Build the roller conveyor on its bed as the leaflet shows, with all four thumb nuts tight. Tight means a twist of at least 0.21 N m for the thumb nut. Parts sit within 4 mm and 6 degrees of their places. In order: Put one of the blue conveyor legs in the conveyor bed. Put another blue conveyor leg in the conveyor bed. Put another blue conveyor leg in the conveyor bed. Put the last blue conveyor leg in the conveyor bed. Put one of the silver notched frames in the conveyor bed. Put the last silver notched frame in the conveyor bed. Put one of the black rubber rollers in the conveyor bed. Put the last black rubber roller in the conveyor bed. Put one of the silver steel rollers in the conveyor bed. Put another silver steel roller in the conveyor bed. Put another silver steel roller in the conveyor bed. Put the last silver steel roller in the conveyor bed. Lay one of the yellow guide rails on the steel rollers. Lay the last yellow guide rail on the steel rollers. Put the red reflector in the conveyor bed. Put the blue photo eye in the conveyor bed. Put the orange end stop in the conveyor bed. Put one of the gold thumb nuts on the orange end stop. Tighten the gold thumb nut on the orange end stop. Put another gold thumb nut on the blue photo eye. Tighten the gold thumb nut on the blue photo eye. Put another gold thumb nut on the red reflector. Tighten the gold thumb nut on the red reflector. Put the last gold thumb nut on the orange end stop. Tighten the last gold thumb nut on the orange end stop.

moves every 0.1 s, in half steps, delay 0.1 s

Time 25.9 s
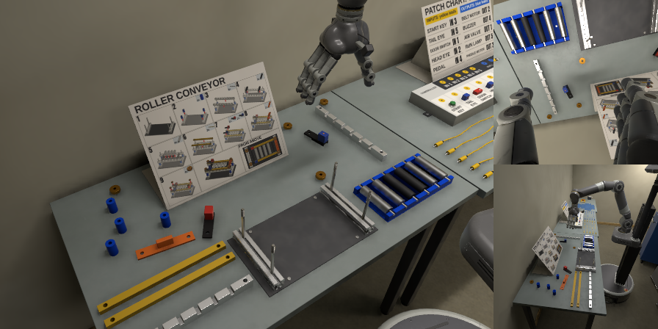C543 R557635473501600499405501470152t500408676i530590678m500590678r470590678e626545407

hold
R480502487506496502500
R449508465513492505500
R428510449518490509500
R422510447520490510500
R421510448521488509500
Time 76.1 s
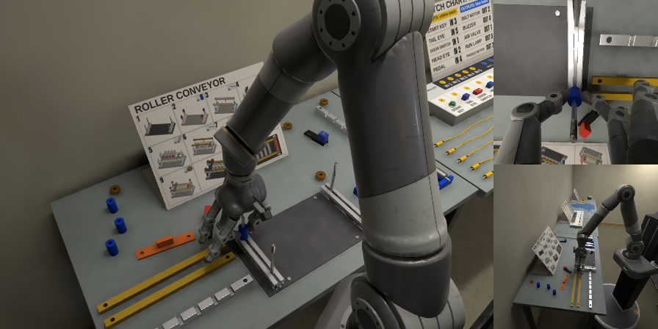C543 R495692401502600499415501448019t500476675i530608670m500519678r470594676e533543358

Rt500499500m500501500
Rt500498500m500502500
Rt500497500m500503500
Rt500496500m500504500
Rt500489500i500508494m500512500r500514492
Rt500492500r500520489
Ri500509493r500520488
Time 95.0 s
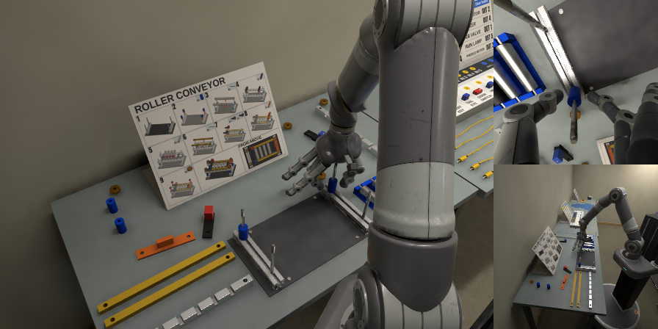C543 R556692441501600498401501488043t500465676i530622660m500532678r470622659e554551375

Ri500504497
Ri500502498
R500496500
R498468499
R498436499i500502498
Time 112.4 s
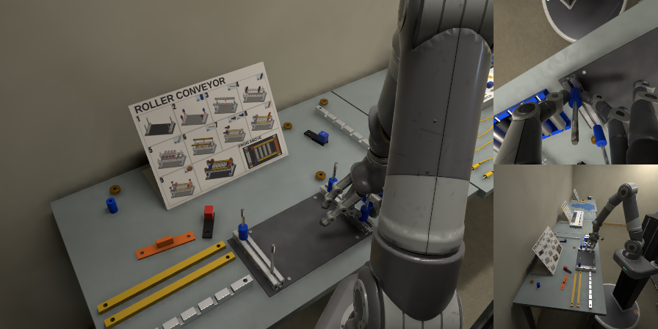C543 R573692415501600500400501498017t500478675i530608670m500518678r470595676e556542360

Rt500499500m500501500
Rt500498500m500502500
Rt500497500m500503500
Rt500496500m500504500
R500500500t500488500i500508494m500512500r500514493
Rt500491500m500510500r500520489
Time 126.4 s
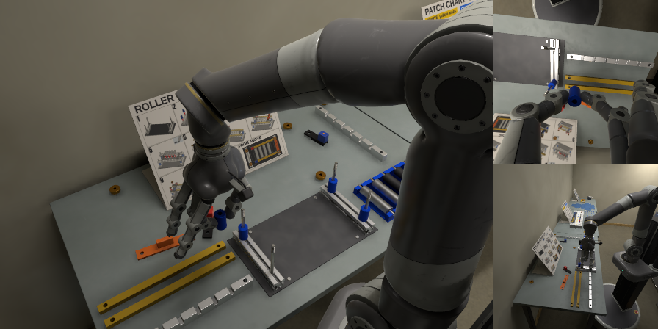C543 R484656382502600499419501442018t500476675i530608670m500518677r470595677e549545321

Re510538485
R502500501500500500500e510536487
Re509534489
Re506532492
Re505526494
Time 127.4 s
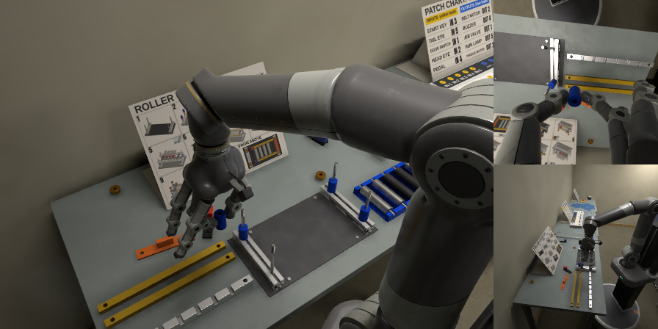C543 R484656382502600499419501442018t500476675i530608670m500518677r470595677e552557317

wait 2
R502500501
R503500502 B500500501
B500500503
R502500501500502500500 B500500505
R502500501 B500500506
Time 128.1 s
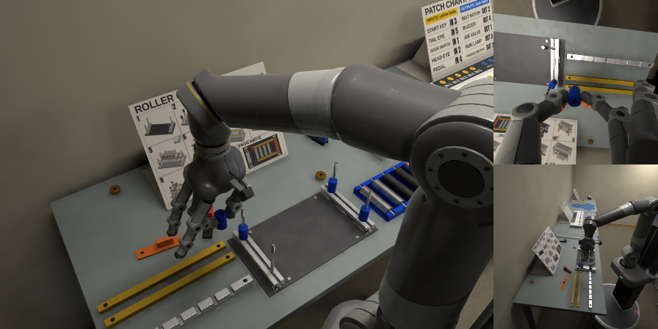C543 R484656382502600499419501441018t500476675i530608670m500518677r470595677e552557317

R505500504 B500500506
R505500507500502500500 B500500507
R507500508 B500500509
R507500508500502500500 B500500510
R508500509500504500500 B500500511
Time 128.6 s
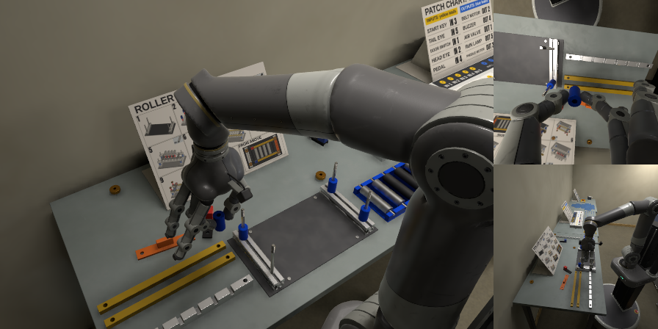C543 R484656381502600499420501440018t500476675i530608670m500518677r470595677e551557317

R510500510500504500500 B500500511
R510500513500504500500 B500500512
R510500513500504500500 B500500513
R512500514500506500500t500509497m500489496 B500500515
R515500514500506500500 B500500515
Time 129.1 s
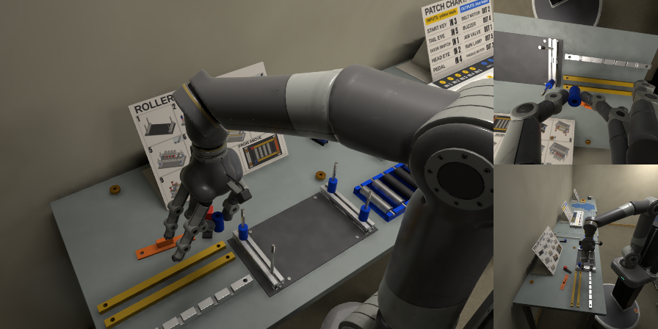C543 R483656380502600499420501440018t500476675i530608670m500518677r470595677e551557317

R513500515500506500500 B500500516
R515500517500506500500 B500500517
R516500518500506500500 B500500518
R516500518500506500500 B500500518
R517500521501506498500 B500500519
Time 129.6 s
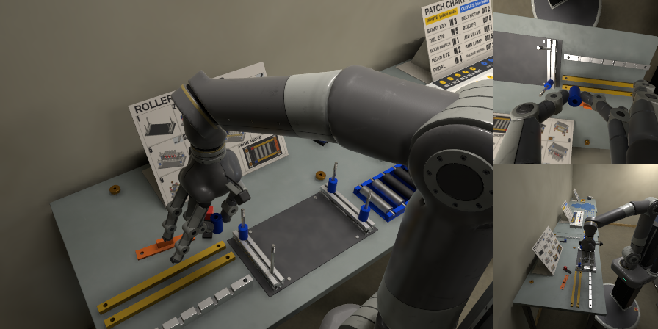C543 R483656380502600499420501440018t500477675i530608670m500518677r470595677e551557316

R518500522501508498500 B500500520
R520500520500508500500 B500500521
R520500520500508500500 B500500521
R520500523502508501500 B500500521
R520500526500508500500 B500500522
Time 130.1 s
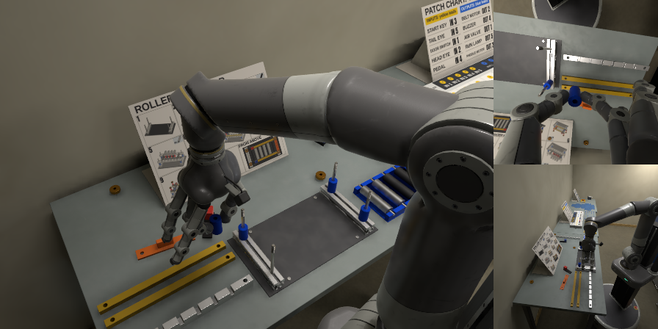C543 R482656379502600499421501439018t500477675i530608670m500518677r470595677e551557316

R521498524500508500500 B500500523
R521500524500508500500 B500500523
R521500524500510500500 B500500523
R522500527501510498500 B500500524
R522500527501510498500 B500500524
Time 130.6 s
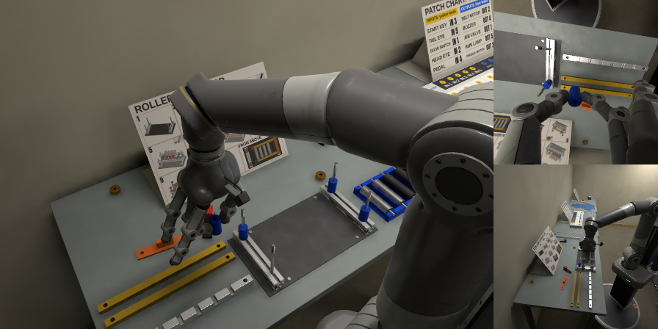C543 R482656379502600499421501439018t500477675i530608670m500518677r470595677e550557315

R523500526500510500500 B500500524
R525500527500508500500 B500500524
R523500529500508500500 B500500525
R523498529500510500500 B500500525
R525498527501510498500 B500500525
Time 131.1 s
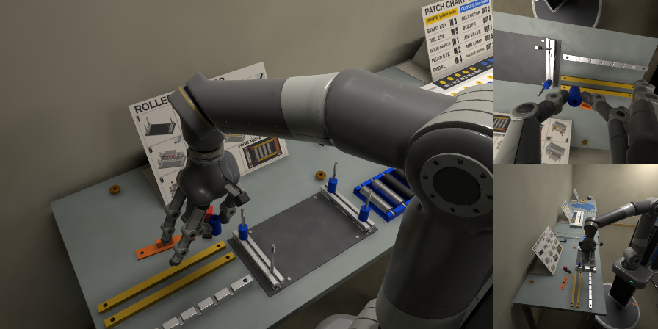C543 R482656379502600499421501438018t500477675i530608670m500518677r470595677e549557315

R525500527501510498500 B500500524
R523502529500510500500 B500500524
R525500530500510500500 B500500525
R523500529500510500500 B500500525
R523500526502510501500 B500500524
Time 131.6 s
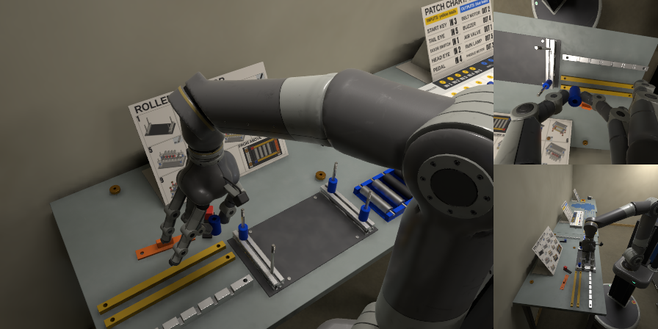C543 R482656379502600499421501439018t500477675i530608670m500518677r470595677e549557314

R523500529501510498500 B500500523
R525498527501508498500 B500500523
R522500527500508500500 B500500523
R523500526500510500500 B500500523
R523500526500510500500 B500500522
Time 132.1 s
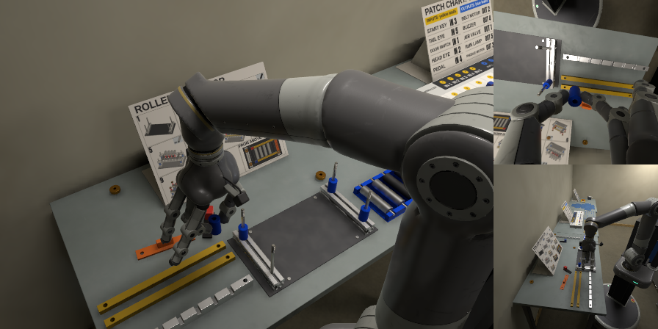C543 R482656379502600499421501439018t500477675i530608670m500518677r470595677e549557314

R523500526500508500500 B500500521
R523500526500508500500 B500500521
R520500526500510500500 B500500521
R520500523501510498500 B500500520
R520500523501508498500 B500500519
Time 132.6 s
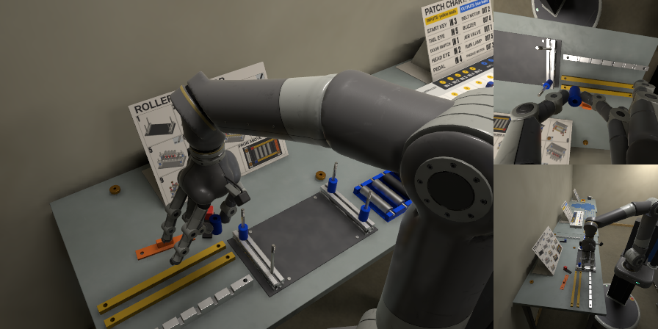C543 R482656379502600499421501439018t500477675i530608670m500518677r470595677e548557313

R518498522500508500500 B500500518
R518500522500508500500 B500500517
R518500522500506500500 B500500517
R517500521500506500500 B500500516
R516500518500506500500 B500500515
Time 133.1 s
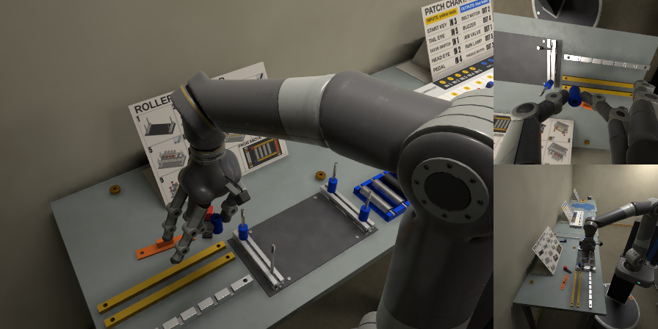C543 R483656380502600499421501439018t500477675i530608670m500518677r470595677e548557313

R516500518500506500500 B500500514
R515500517502506501500 B500500513
R513500515500506500500 B500500512
R515500514501506498500 B500500512
R512500514501506498500 B500500511
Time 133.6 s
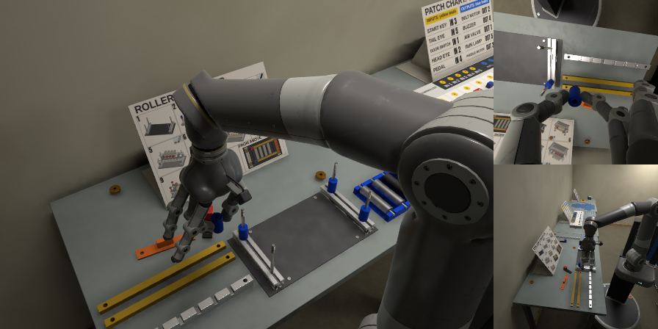C543 R483656380502600499420501440018t500477675i530608670m500518677r470595677e548557313

R511500511500504500500 B500500509
R510500513500504500500 B500500508
R509500512500504500500 B500500507
R508498509500504500500 B500500506
R507498508 B500500505
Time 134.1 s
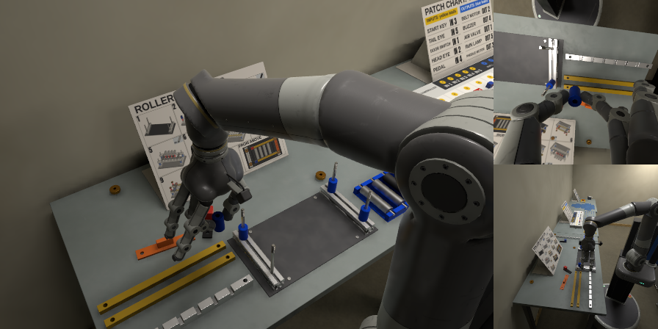C543 R484656381502600499419501441018t500477675i530608670m500518677r470595677e547558313

R507500508500502500500 B500500504
R505500507 B500500503
R505500504500502500500
R503500502
hold
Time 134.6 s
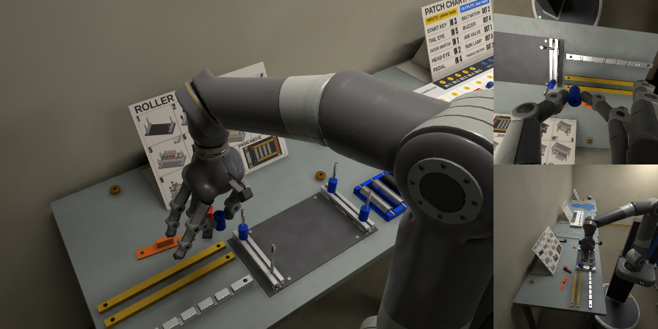C543 R484656381502600499419501441018t500477675i530608670m500518677r470595677e547558313

R497500500 B498500500
R493500499 B496500500
R491498498 B495500500
R490500497 B494500500
R485500496 B493500500
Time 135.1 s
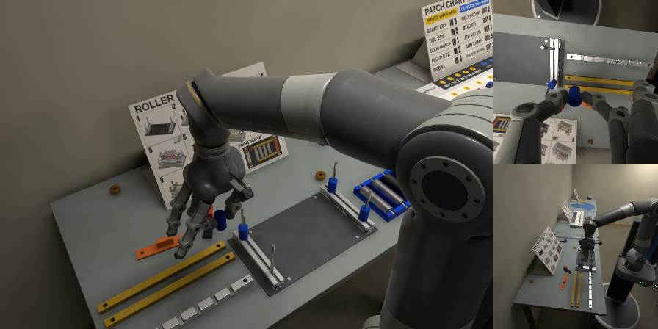C543 R484656382502600499419501441018t500477675i530608670m500518677r470595677e548558314

R484500495 B492500500
R481500495 B490500500
R479500494 B489500500
R479500494 B488500500
R477500494 B488500500
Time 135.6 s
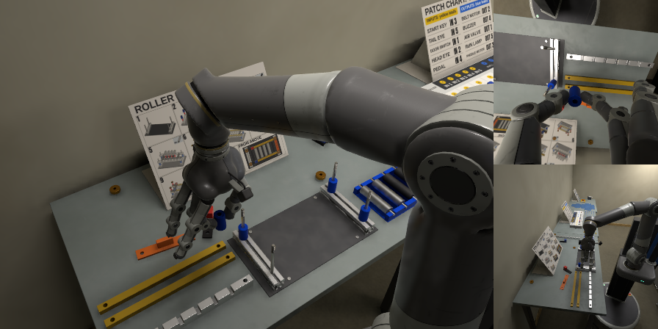C543 R484656382502600499419501441018t500477675i530608670m500518677r470595677e551558316

R477500494 B487500500
R475500493 B486500500
R472500493 B485500500
R471498492 B484500500
R471500492 B484500500
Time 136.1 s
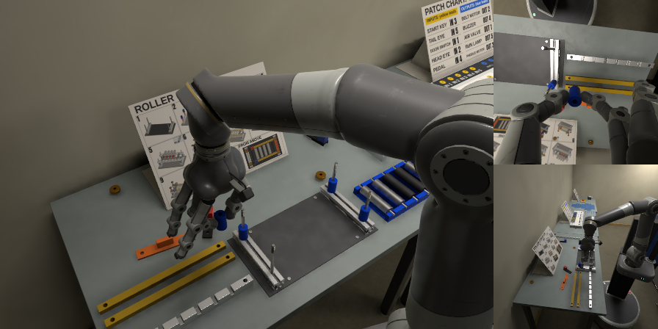C543 R484656382502600499419501442018t500477675i530608670m500518677r470595677e554558320

R471500492 B484500500
R468500493 B484500500
R469500491 B484500500
R471500492 B483500500
R469498491 B483500500
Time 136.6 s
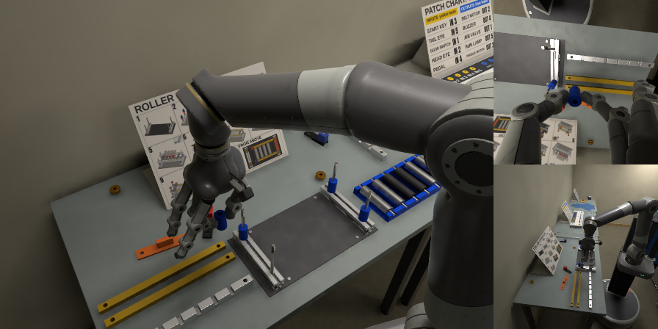C543 R485656382502600499419501441018t500477675i530608670m500518677r470595677e558559324

R471500492 B484500500
R471500492 B485500500
R471500492 B485500500
R473500492 B485500500
R473500492 B485500500
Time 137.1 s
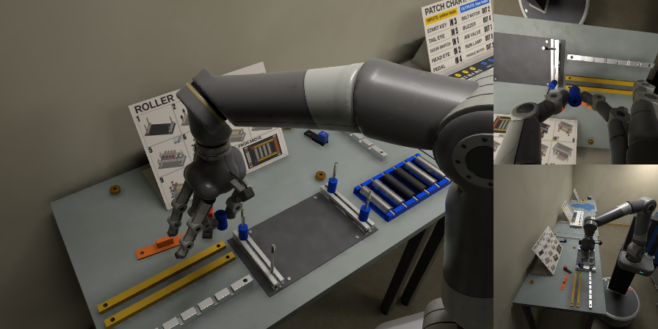C543 R485656382502600499419501441018t500477675i530608670m500518677r470595677e562560327

R475500493 B486500500
R477500494 B487500500
R478500496e491508508 B488500500
R479500494 B489500500
R482498496 B490500500
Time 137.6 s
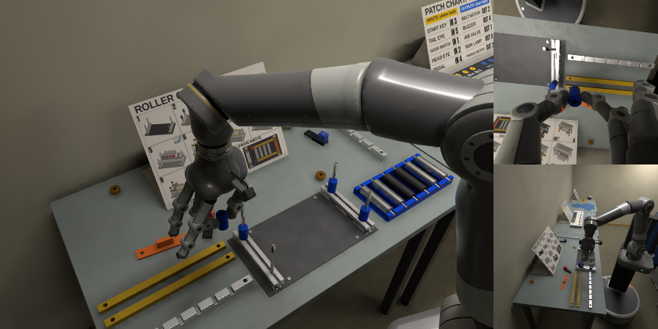C543 R485656382502600499419501441018t500477675i530608670m500518677r470595677e565562331

R484500495 B492500500
R485500496 B493500500
R487500497 B494500500
R491500498 B495500500
R494500498 B496500500
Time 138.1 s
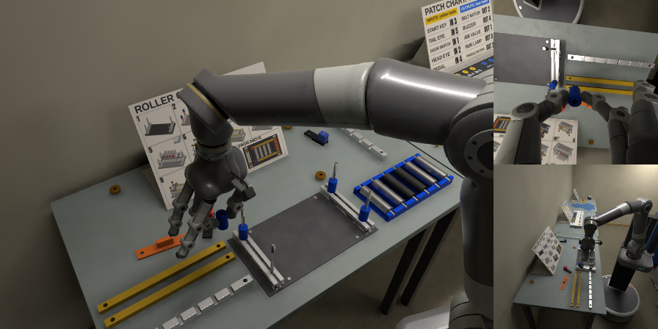C543 R485656382502600499419501442018t500477675i530608670m500518677r470595677e566563332

R494500498 B497500500
hold
R496500499
R492500497
B500500499
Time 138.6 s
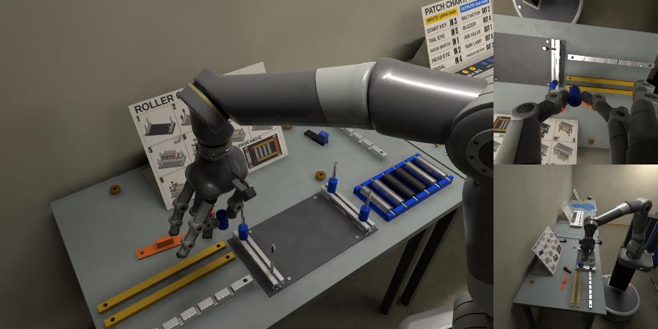C543 R485656382502600499419501441018t500477675i530608670m500518677r470595677e566563333

R497500498 B500500497
B500500496
R498500499 B500500496
R498500496 B500500495
R496500492500498500500 B500500494
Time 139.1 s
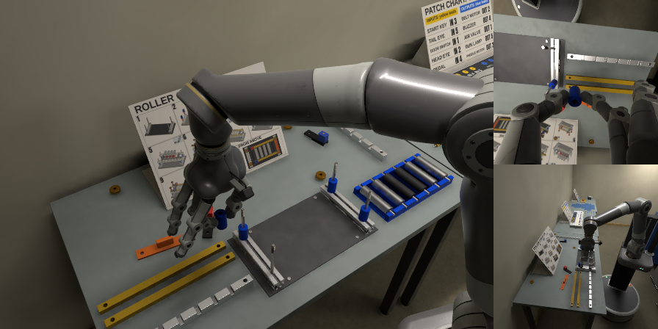C543 R485656383502600499418501442018t500477675i530608670m500518677r470595677e566563333

R496500492 B500500494
R496498492500498500500 B500500493
R496498489500498500500 B500500492
R494500488500498500500 B500500491
R494500488500496500500 B500500491
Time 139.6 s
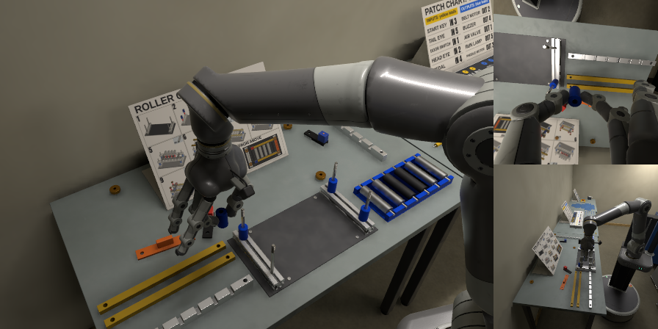C543 R485656383502600499418501443018t500477675i530608670m500518677r470595677e566563334

R493500487 B500500491
R492500484500496500500 B500500490
R491500483500496500500 B500500489
R492500484500496500500 B500500488
R492500481500496500500 B500500487
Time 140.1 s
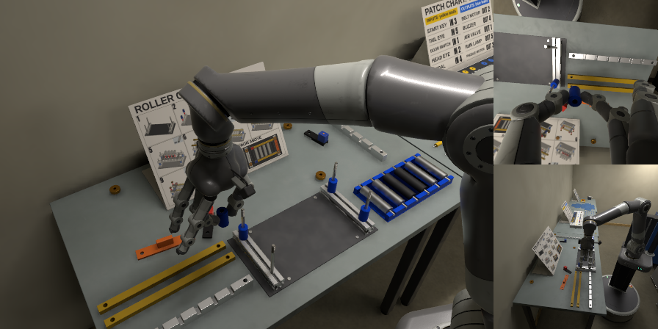C543 R485656384502600499418501443018t500477675i530608670m500518677r470595677e566563335

R490500480499496502500 B500500487
R489498479499496502500 B500500486
R489498479500494500500 B500500486
R490500477500494500500 B500500485
R489500476500494500500 B500500484
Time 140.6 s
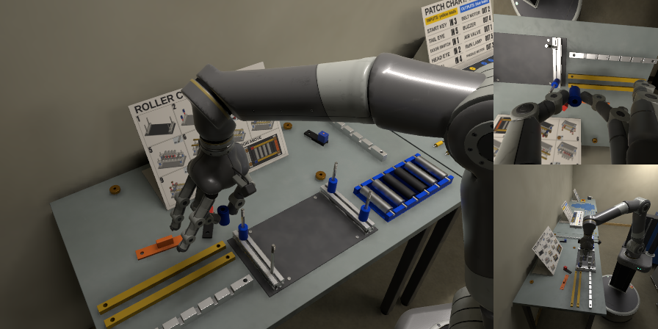C543 R486656385502600499417501444018t500477675i530608670m500518677r470595677e567563336

R489500476500494500500 B500500484
R485500473500494500500 B500500484
R485500470500494500500 B500500483
R487500472500494500500 B500500482
R488500473500494500500 B500500481
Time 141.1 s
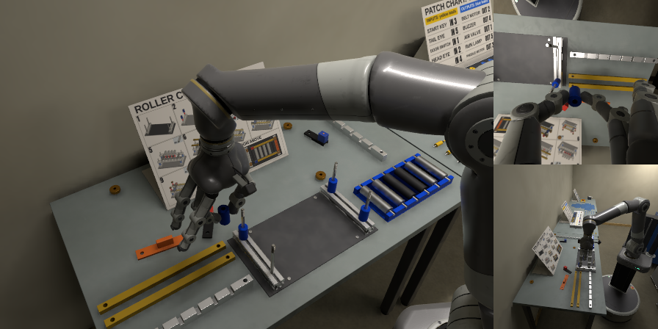C543 R486656385502600499417501444018t500477675i530608670m500518677r470595677e568563337

R485500470500494500500 B500500481
R483500469500492500500 B500500481
R483500469500492500500 B500500480
R485498468500492500500 B500500480
R483498466499492502500 B500500480
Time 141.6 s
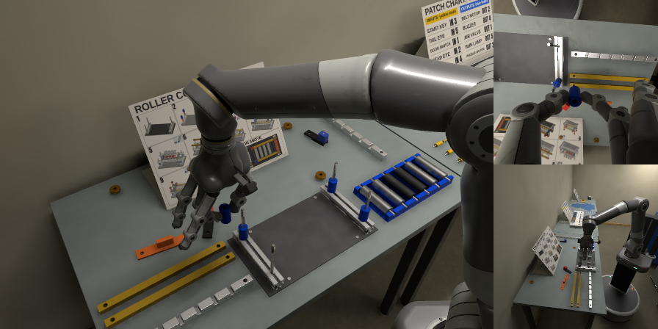C543 R487656387502600500417501445018t500477675i530608670m500518677r470595677e569563338

R483500466499492502500 B500500479
R483500466500492500500t500509497m500490497 B500500478
R482500465498492499500 B500500478
R482500465498492499500 B500500478
R480500464500492500500 B500500477
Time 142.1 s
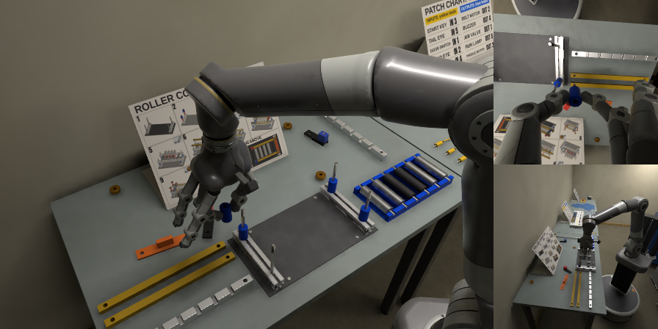C543 R487656387502600499416501445018t500478675i530608670m500519678r470595677e569562340

R481500462500492500500m500488496 B500500477
R481500462500492500500 B500500477
R481500462500490500500 B500500477
R480500461500490500500 B500500476
R480500461500492500500 B500500476
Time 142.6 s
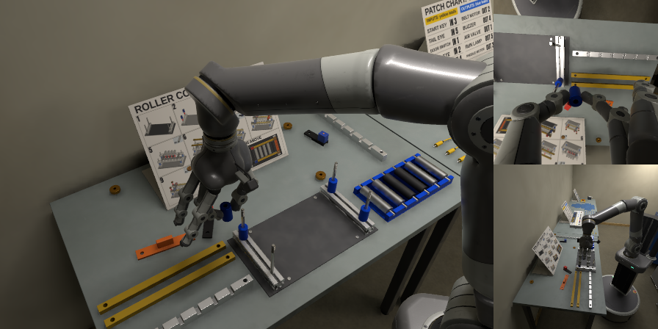C543 R487656388502600499416501445018t500478675i530608670m500519678r470595677e570562341

R480500461499492502500 B500500476
R479500458499490502500 B500500476
R479498458500490500500 B500500476
R479500458500490500500 B500500476
R480500461500490500500 B500500475
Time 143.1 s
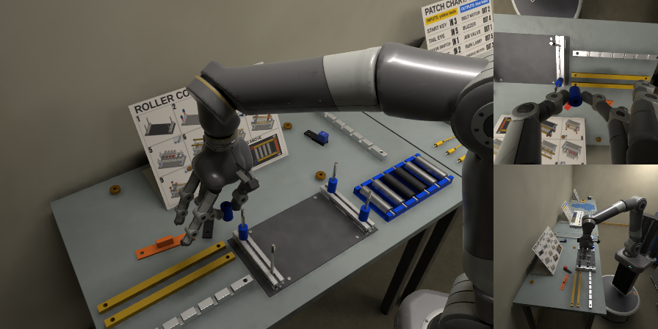C543 R488656388502600499416501446018t500478675i530608670m500519678r470595677e571562343

R480500461500492500500 B500500475
R478500460500492500500 B500500475
R479500458500490500500 B500500475
R478500457499490502500 B500500475
R478500457499490502500 B500500475
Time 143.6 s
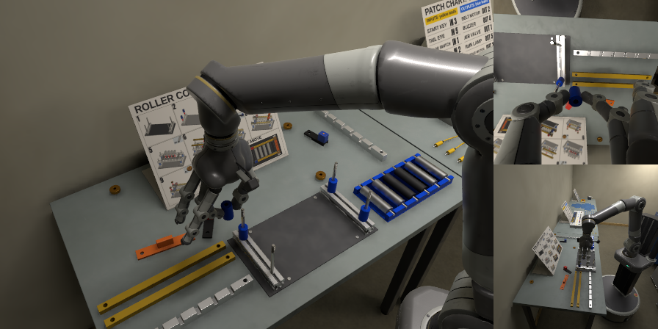C543 R488656389502600499416501446018t500478675i530608670m500519678r470595677e572562344

R479498458500490500500 B500500475
R478498460500490500500 B500500475
R478500460500490500500 B500500475
R476500459500490500500 B500500475
R479500458500490500500 B500500475
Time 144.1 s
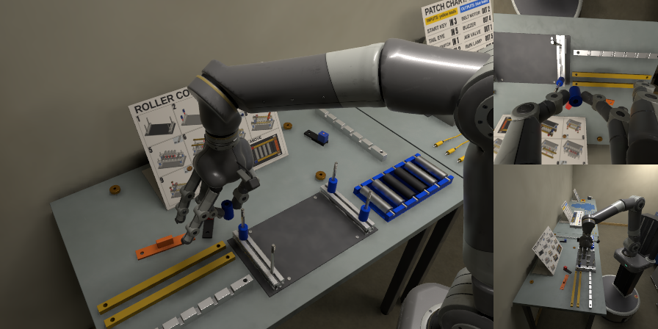C543 R488656389502600499416501446018t500478675i530608670m500519678r470595677e573562346

R479500458498490499500 B500500475
R479500458498490499500 B500500476
R476500459499490502500 B500500476
R476500459499492502500 B500500476
R480500461500492500500 B500500476
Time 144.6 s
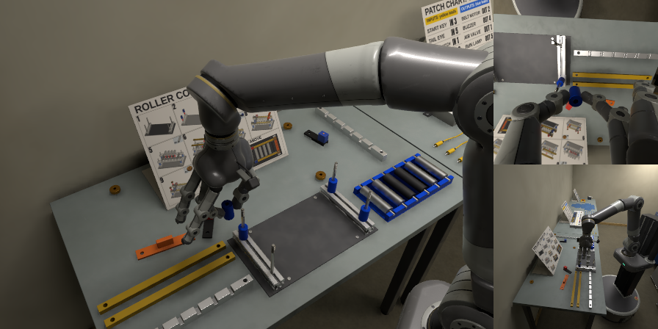C543 R488656389502600499416501446018t500478675i530608670m500519678r470595677e573562348

R480500461500490500500 B500500477
R481500460500490500500 B500500477
R478500460500490500500 B500500477
R480500461500492500500 B500500477
R480500464500492500500 B500500477
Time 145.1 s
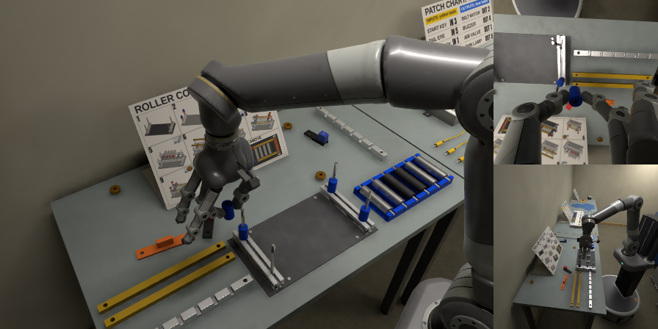C543 R488656389502600499416501446018t500478675i530608670m500519678r470595677e574562349

R481498462499490502500 B500500478
R480500461499490502500 B500500479
R481500462500492500500 B500500479
R480500464500492500500 B500500479
R480500467500492500500 B500500479
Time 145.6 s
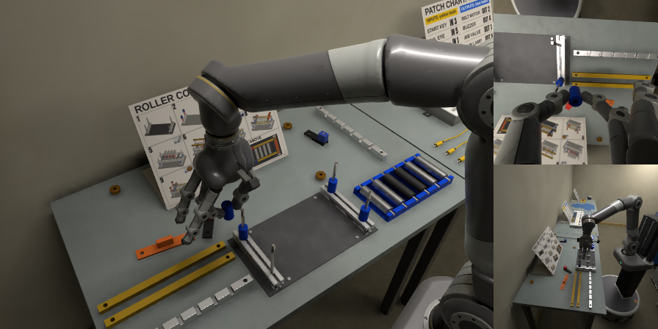C543 R488656389502600499416501446018t500478675i530608670m500519678r470595677e575562351

R482500465500492500500 B500500480
R483498466500492500500t500507497m500487495 B500500481
R483498466500492500500 B500500481
R482500468500492500500 B500500481
R483500469500492500500 B500500482
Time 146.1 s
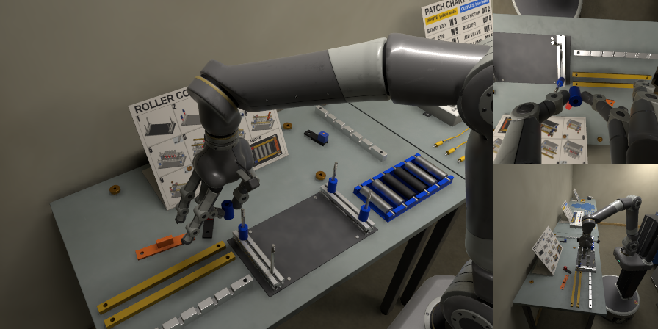C543 R488656389502600499416501446018t500478675i530608670m500519678r470595677e576563352

R483500469499494502500 B500500482
R483498469499494502500 B500500483
R485500470500492500500 B500500484
R485500470500492500500 B500500484
R485500473500494500500 B500500484
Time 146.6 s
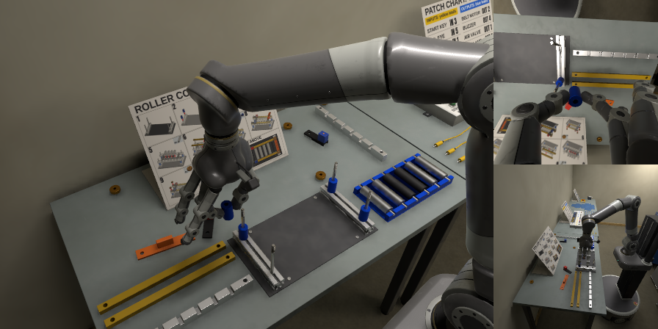C543 R488656388502600499416501446018t500477674i530608670m500519678r470595677e576563353

R487498475500494500500 B500500485
R487500475500494500500 B500500486
R487500475500494500500 B500500487
R486500476500494500500 B500500487
R487500477500494500500 B500500488
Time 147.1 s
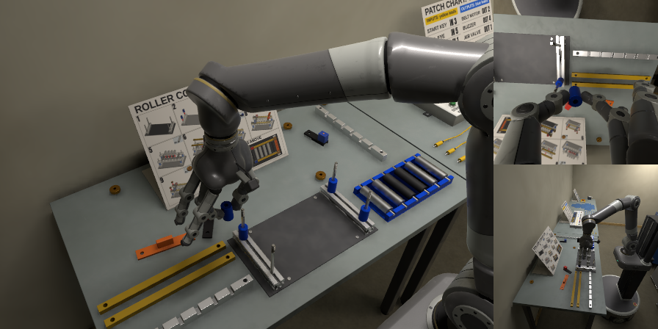C543 R488656388502600499416501446018t500477674i530608670m500519678r470595677e576563354

R489500479 B500500489
R490500480499496502500 B500500489
R491500483499496502500 B500500490
R491498483500496500500 B500500491
R491498483500496500500 B500500491
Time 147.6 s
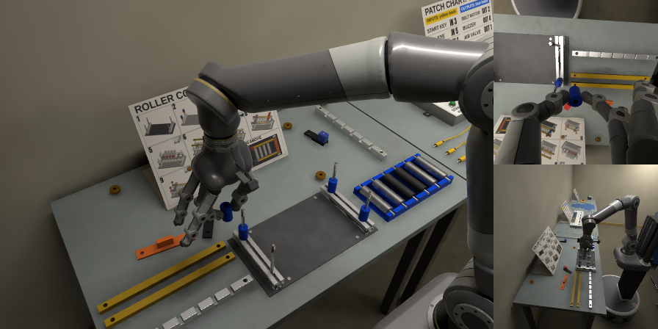C543 R487656387502600499416501446018t500477674i530608670m500519678r470595677e577563355

R492500484500496500500 B500500492
R493500487500496500500 B500500493
R491500485500496500500 B500500493
R493500487 B500500494
R496500489500498500500 B500500495
